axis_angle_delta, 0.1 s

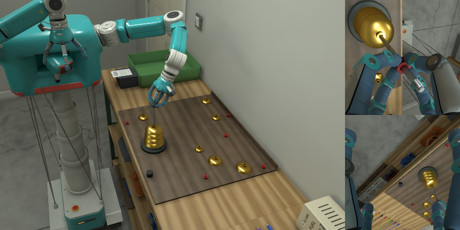R 351 51 454, 0 0 -100, 0 100 0, 126, tips 0 -73 123, 72 0 123, 0 72 123, -72 0 123. L 440 372 243, 0 -42 -91, 71 -64 30, 11, tips 0 12 124, 11 0 122, 0 -12 123, -14 0 123. Base. Camera 1483 41 998, -75 30 -60, 34 94 3

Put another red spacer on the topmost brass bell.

right position: 0.1 0.0 0.0; thumb: 0.0 0.0 0.0; middle: 0.0 0.0 0.0
left position: -0.1 0.0 -3.3; rotation: -1.00 -0.02 0.00 5.0; gripper: 0.0; thumb: 0.0 -1.1 -0.6; index: -1.0 0.0 -0.5; middle: -0.1 1.3 -0.6; ring: 1.4 0.0 -0.8
base: 0.0 0.0 0.0
